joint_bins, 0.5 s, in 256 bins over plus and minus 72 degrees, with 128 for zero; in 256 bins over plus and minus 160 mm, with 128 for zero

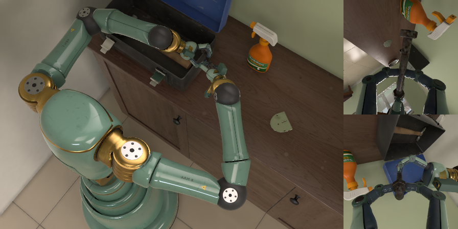R joints 76 77 -53 121 105 -50 -67, 413 -169 271, 53 67 -53, -48 75 47, 13, tips 0 -13 84, 0 10 84. L joints 93 15 -76 100 -114 53 68, 434 -154 247, 38 -72 -58, 78 -9 62, 3, tips 0 9 84, 0 -5 84. Torso joints 333. Camera -65 -473 1337, 25 26 -93, 60 -80 -6

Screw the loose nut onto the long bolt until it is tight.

135 129 120 128 130 131 231 0 128 128 128 128 128 128 128 128 128 128 128 128 128 0 128 128 128 128 128 128 128
